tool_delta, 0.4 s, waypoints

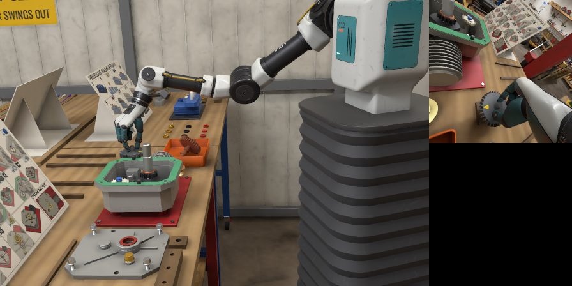R -290 479 1392, 0 100 0, -70 0 -71, 9, tips 15 29 125, 15 63 126, 6 44 74, -10 40 66, -22 39 60. Base. Camera 1442, -1 32 95, 100 4 0

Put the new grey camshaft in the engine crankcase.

R500500500500500500493t500504500i501494499m500500500r500500500l500500500 B500500500
